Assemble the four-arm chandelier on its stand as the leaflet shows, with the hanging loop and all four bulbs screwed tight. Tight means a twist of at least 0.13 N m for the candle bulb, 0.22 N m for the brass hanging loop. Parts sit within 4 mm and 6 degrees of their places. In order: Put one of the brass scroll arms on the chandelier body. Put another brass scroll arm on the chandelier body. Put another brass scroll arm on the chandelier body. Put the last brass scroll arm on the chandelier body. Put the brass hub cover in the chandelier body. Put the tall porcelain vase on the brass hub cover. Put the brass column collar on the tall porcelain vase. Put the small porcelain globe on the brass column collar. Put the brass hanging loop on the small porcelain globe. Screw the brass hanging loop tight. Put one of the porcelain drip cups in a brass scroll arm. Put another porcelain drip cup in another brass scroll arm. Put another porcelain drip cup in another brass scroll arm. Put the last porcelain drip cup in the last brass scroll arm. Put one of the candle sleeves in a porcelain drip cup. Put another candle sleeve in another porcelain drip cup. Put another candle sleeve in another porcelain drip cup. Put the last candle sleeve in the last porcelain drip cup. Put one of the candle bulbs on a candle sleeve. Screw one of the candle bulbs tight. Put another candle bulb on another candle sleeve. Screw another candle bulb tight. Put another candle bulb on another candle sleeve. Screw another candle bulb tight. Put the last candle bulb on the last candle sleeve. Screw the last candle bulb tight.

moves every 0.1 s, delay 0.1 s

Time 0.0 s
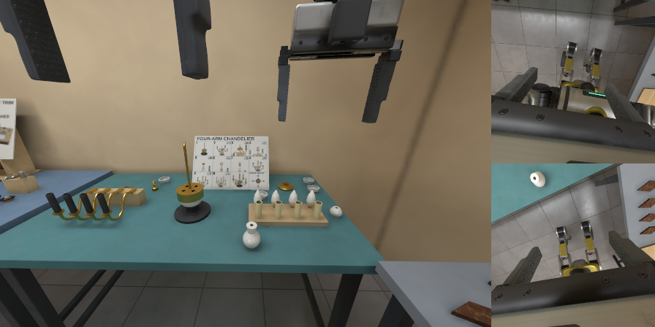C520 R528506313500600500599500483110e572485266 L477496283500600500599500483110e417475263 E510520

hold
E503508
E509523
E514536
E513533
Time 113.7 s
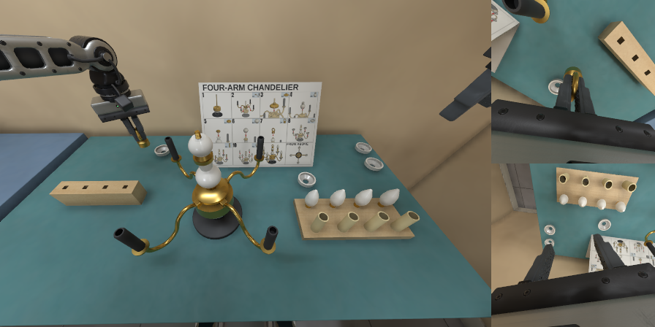C546 R587532312508598520407514467064e624507249 L421574351500600500413500451007e394510284 E500546

L519448488500492500500
L519449487499492500500
L522451485499491500500e510476494
L526454483500489500500e511475494
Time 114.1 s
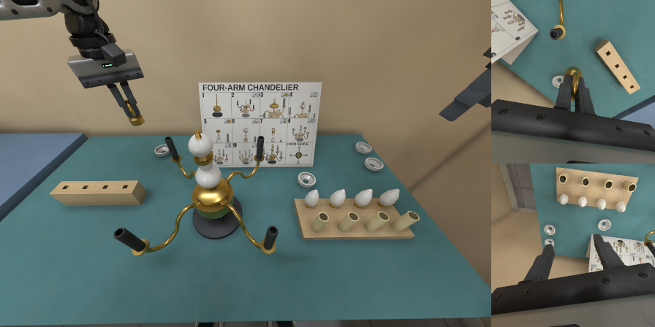C546 R587532312508598520407514467064e624507249 L429551345499600500419500441007e396500281 E500546

L531459480500487500500e512477494
L535464478500485499500e513478494
L539471475499484499500
L542478472499482500500
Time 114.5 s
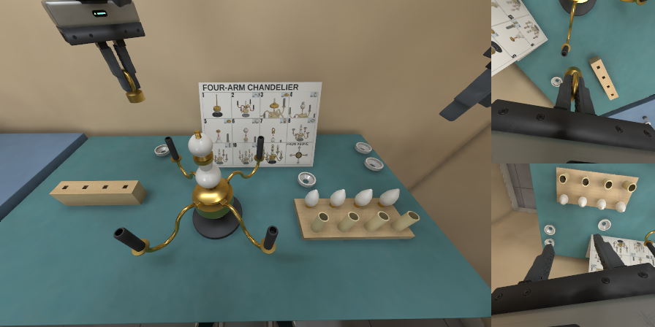C546 R587532312508598520407514467064e624507249 L442532337500600501433500426007e401489278 E500546

L544487470500481500500
L546494470500480500500
L546499469499480500500
L545503470499481499500
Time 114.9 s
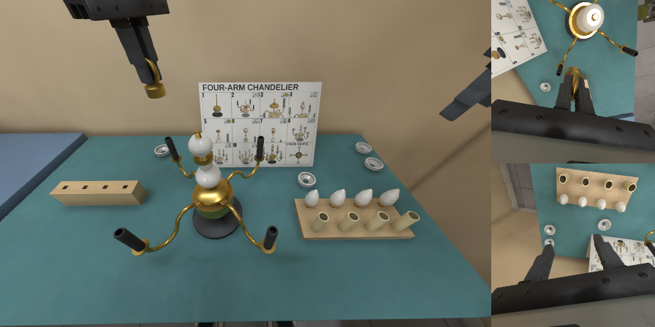C546 R587532312508598520407514467064e624507249 L462526324499600500456500410007e409481276 E500546

L540506474500483499500e520484496
L533509478500485500500
L523512485500490500500
L513512492500495499500
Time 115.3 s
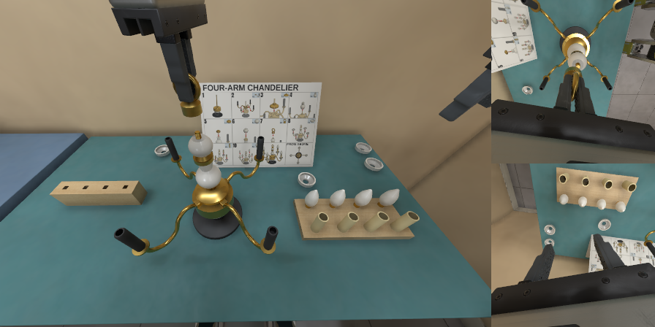C546 R587532312508598520407514467064e624507249 L479529312499600500481500402007e418475275 E500546

L505507497
hold
L500500500500499500500
hold
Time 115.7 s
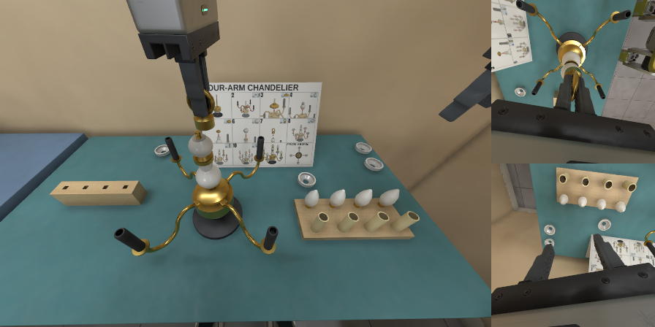C546 R587533312508598520407514467064e624507249 L483532309500600500486500401007e419474275 E500546

hold
hold
L498500501
L496501501
L496502501
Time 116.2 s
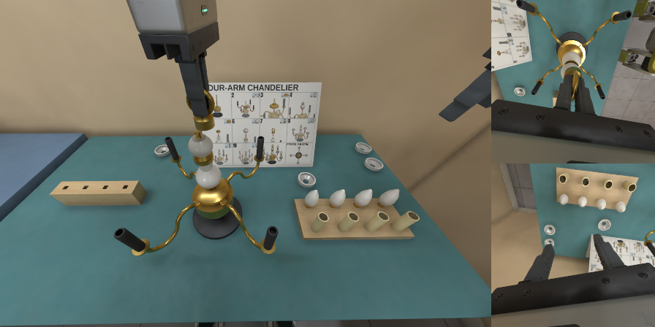C546 R587533312508598520407514467064e624507249 L482532310500600500487500401007e419474275 E500546

L496502501
L496502501
L496502501
L496502501
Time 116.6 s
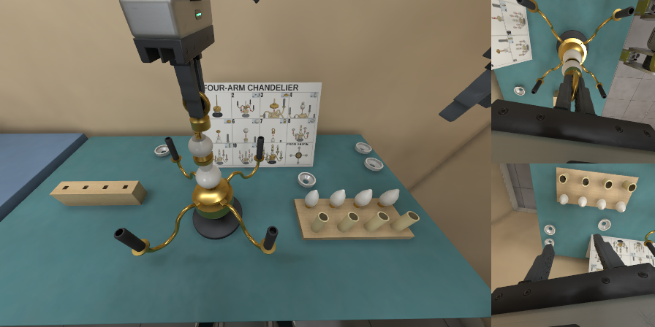C546 R587533312508598520407514467064e624507249 L481533310500600500487500401007e418475275 E500546

L496502501
L495502500
L496502500
L498502501
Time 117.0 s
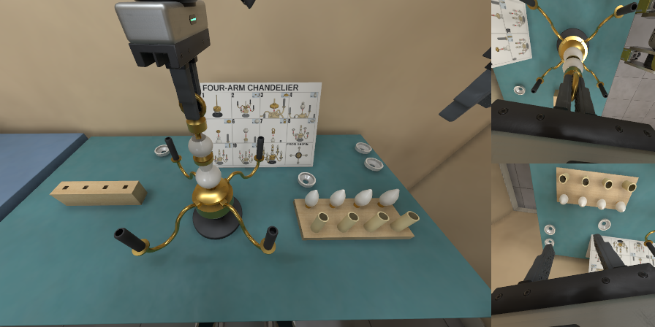C546 R587533312508598520407514467064e624507249 L479534310500600500487500401007e416476275 E500546

L499503501
L500504500
L500505500
L500505500
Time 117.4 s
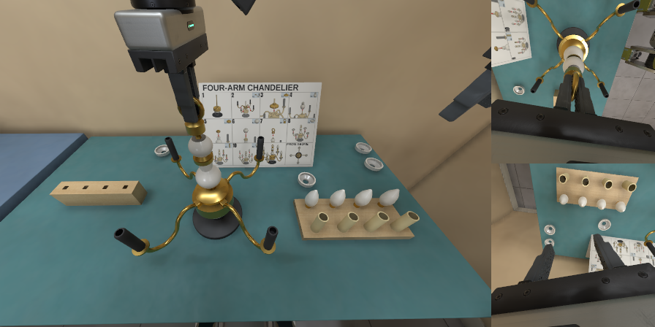C546 R587533312508598520407514467064e624507249 L478536311500600500487500401007e416476275 E500546

L500506500
L500500501
L500500500
hold
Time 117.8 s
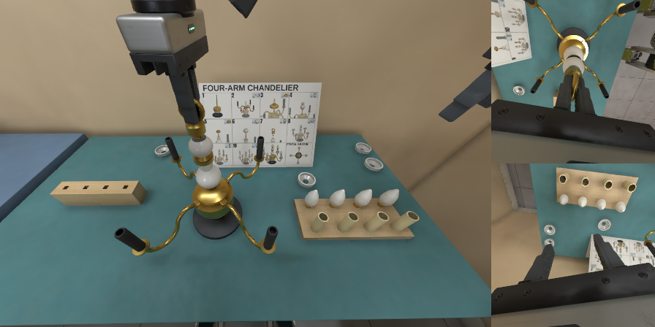C546 R587533312508598520407514467064e624507249 L478536311500600500487500401007e415476275 E500546

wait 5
L500499500
L500500500
L500502500
L500504500
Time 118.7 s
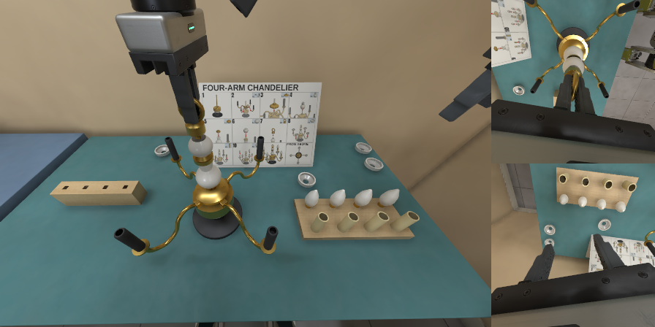C546 R587532312508598520407514467064e624507249 L478536311500600500487500401007e415476275 E500546

L500506500
L500508500
L500500501500500500500
hold
L500500500
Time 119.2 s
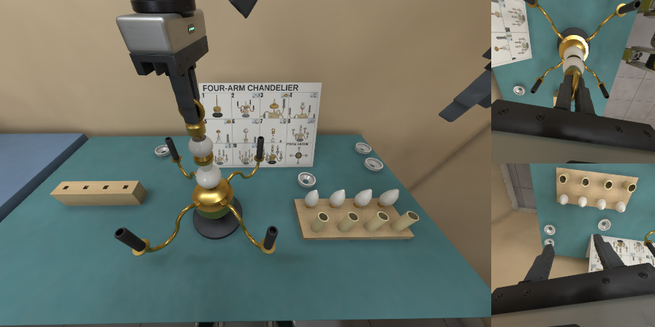C546 R587533312508598520407514467064e624507249 L478536311500600500487500401007e415476275 E500546

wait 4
L500501500
L500502500
L500503500
hold
L500504500
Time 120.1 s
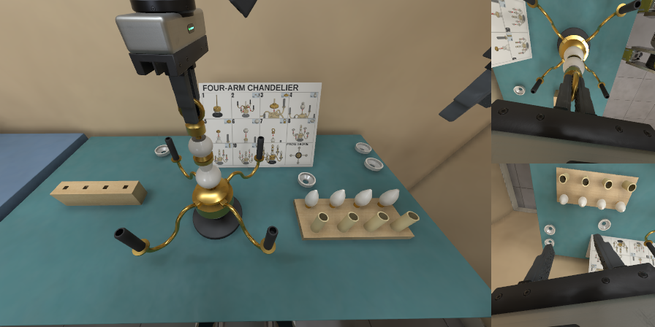C546 R587533312508598520407514467064e624507249 L478536311500600501487501401007e415476275 E500546

hold
L500503500
hold
L499503500
hold
L500503501
L501503501
hold
L501504500
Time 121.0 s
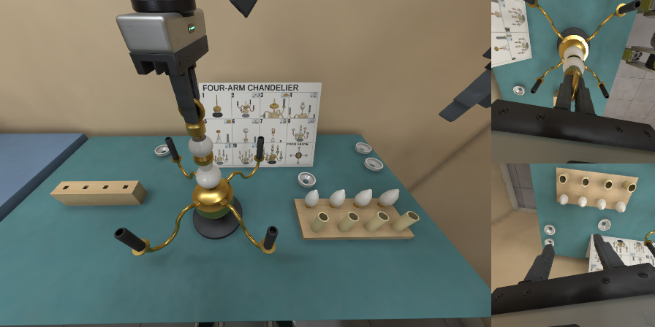C546 R587532312508598520407514467064e624507249 L478536311500600500487500401007e415476276 E500546

L501503500
L502503499
L501503499
L500503498
L500501500
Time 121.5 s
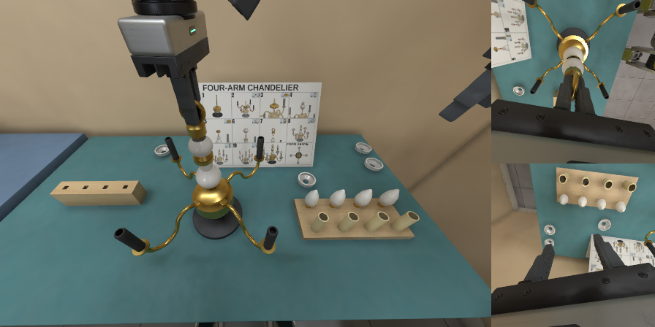C546 R587533312508598520407514467064e624507249 L478537310500600500487500401007e415476275 E500546

L501501501
L501503501
L500504500
L500505500
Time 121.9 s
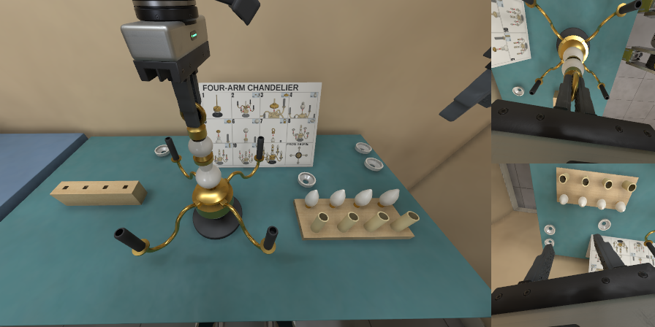C546 R587532312508598520407514467064e624507249 L478538310500600500487500401008e416477276 E500546

L500506501
L500507501
L500508500500501501500
L500508500499501501500
L499507500
L499507500499500501500
hold
L500500501500500500500
hold
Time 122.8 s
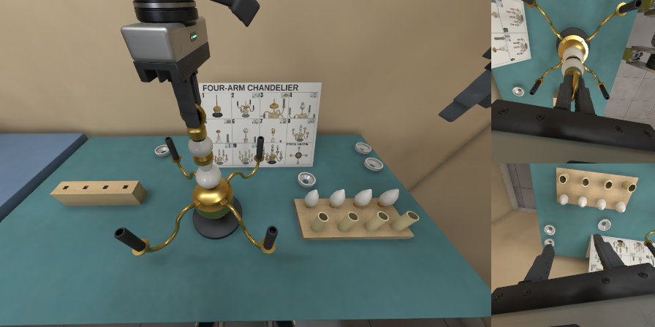C546 R587533312508598520407514467064e624507249 L478538311500600500486500401007e415477276 E500546

hold
R500500500
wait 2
L500500501500506500500
L500500501500515500500
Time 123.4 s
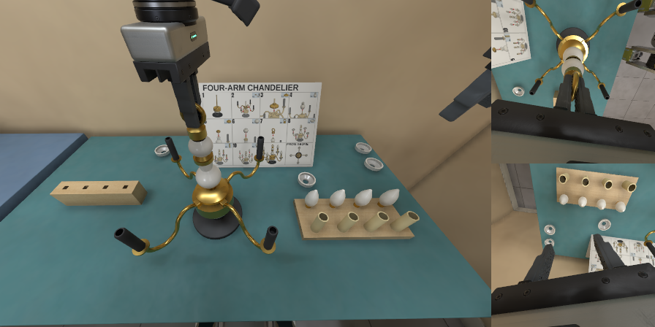C546 R587532312508598520407514467064e624507249 L478538310500600500486500401007e415477276 E500546

L500500501500530500500
L500500501500546500500
L500500501500554500500
L500500501500556500500
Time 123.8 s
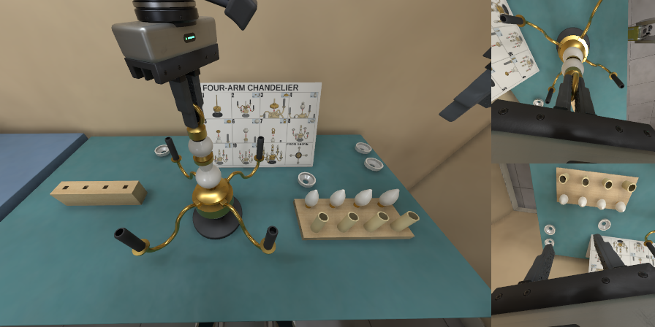C546 R587532312508598520407514467064e624507249 L478538310500600500445500416007e414480279 E500546

L500500501500556500500e496514510
L500500501500557500500
L500500501500557500500
L500500501500556500500e498513509
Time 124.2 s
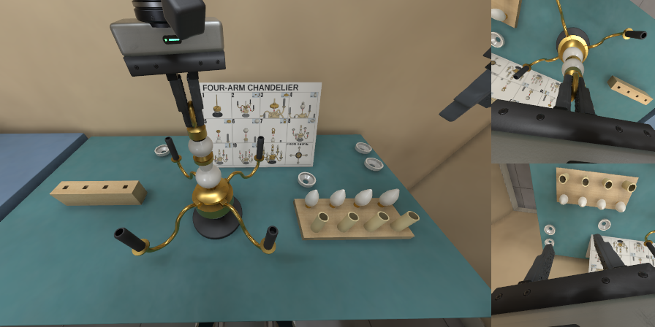C546 R587532312508598520407514467064e624507249 L478538310500600500401500486007e411487284 E500546

L500500501499556500500
L500500501499557500500
L500500501499557500500e499513508
L500500501499557500500
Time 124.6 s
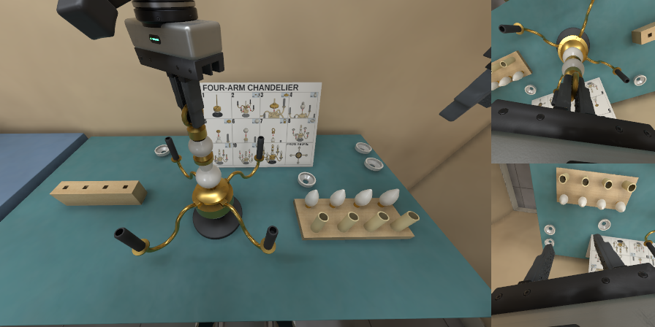C546 R587532312508598520407514467064e624507249 L478538310500600500424500565007e411493288 E500546

L501500501499556500500
L501500501499556500500
L501500501499557500500e501511507
L501500501500557500500e501506504
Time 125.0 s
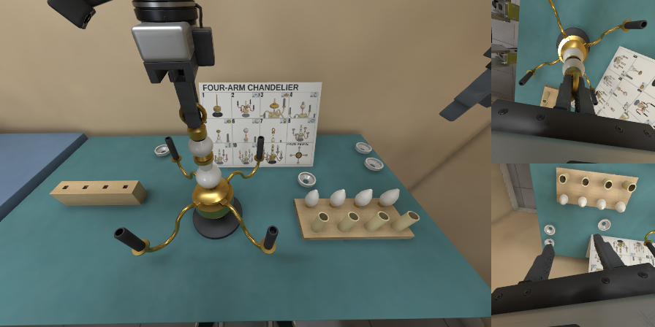C546 R587532312508598520407514467064e624507249 L478538310500600500499500600007e411499291 E500546

L501500500500557500500e500501501
L500500500499557500500e500501501
L500500500499556500500e500500500
L500500500499556500500e501502501
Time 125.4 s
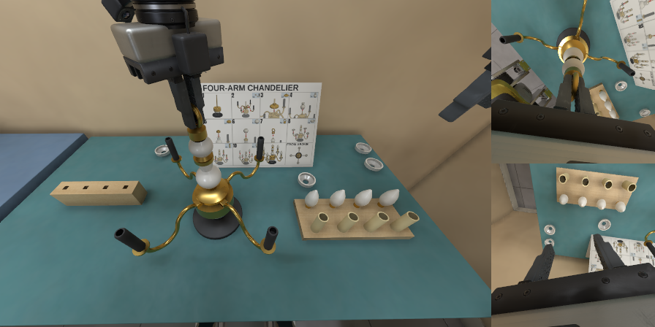C546 R587533312508598520407514467064e624507249 L478538310500600500576500565007e411501292 E500546

L500500500499556500500e501499500
L500500500499556500500e501501501
L500500500499556500500e500498499
L500500500499556500500
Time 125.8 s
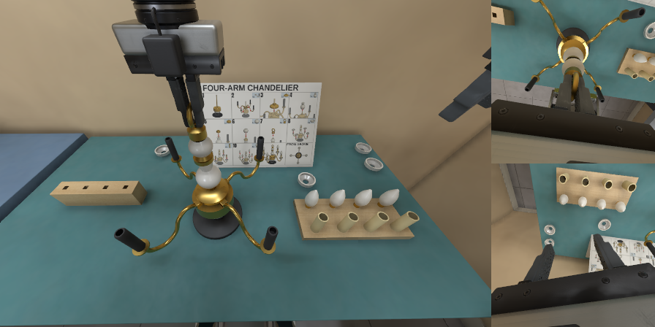C546 R587533312508598520407514467064e624507249 L478538311500600500599500486007e411501292 E500546

L500500500499556500500e501507504
L500500500499555500500
L500500500499539500500
L500500500499516500500
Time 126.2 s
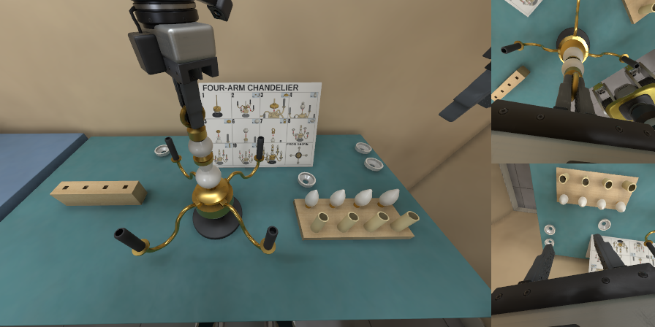C546 R587533312508598520407514467064e624507249 L478538310500600500555500417007e411503294 E500546

hold
hold
L500501500500500500540
L500501500500500500540
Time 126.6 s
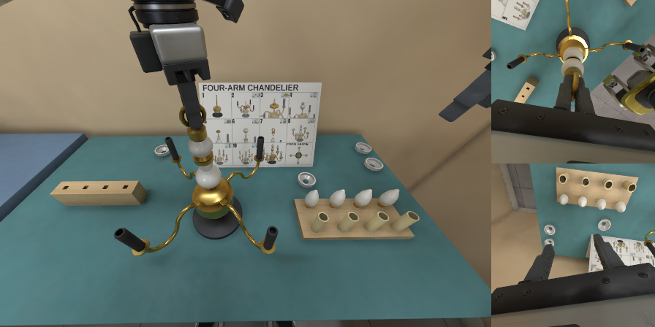C546 R587533312508598520407514467064e624507249 L478538310500600500543500410007e411504294 E500546

L500501500499500500540
L500500500499500500523
hold
hold
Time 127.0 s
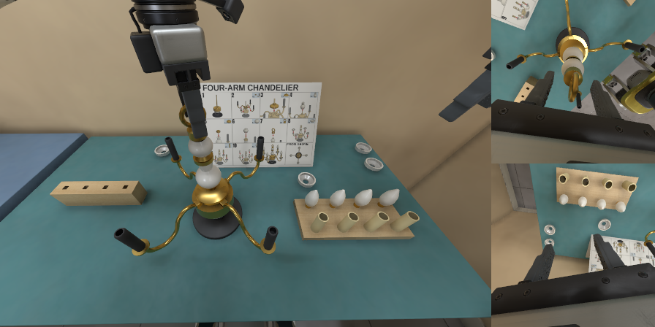C546 R587533312508598520407514467064e624507249 L478538310500600499543499409060e411505294 E500546

L500500500500493500500
L500500500500472501500
L500500500500453501500e498488494
L500500500501445500500
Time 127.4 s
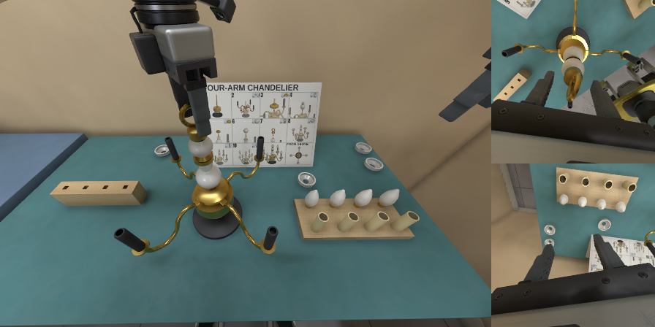C546 R587533312508598520407514467064e624507249 L478538310499600499567500425060e411504294 E500546

L499500500501444500500
L500500500500444500500e499487492
L500500500500444500500
L500499500500444500500
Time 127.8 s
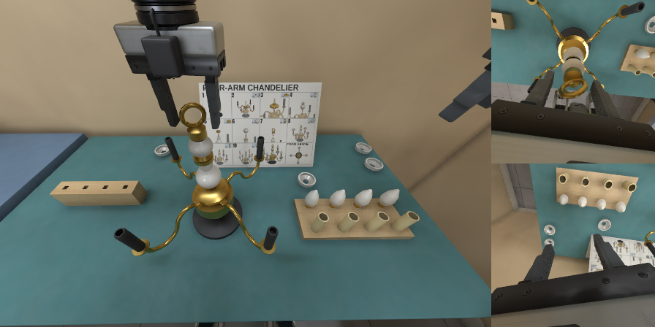C546 R587533312508598520407514467064e624507249 L478538310499600500600501501060e411498291 E500546

L500499500500444500500e500487492
L500500500500444500500
L500500500500445500500e501486491
L500500500500445500500
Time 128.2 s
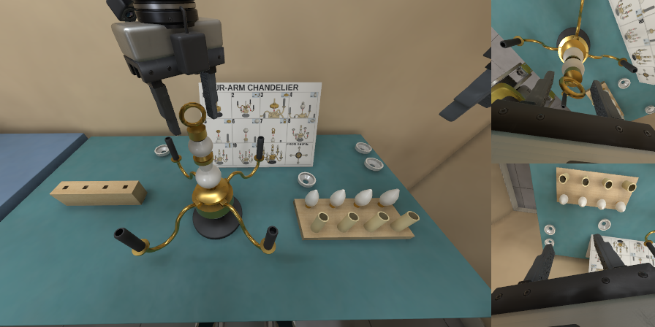C546 R587532312508598520407514467064e624507249 L478538310500600500565501576060e411492287 E500546

L500500500500444500500
L501500500500444500500e503485490
L500500500500444500500
L500499500500444500500
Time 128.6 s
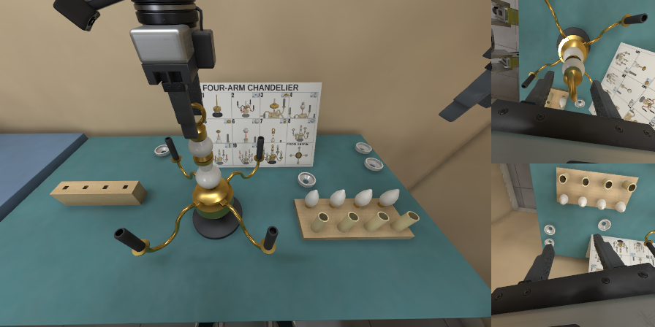C546 R587533312508598520407514467064e624507249 L478538311500600500485500599060e412486283 E500546

L500500500500445501500e506485489
L500500500500445501500
L500499500500444500500
L500500500500444500500e508484486
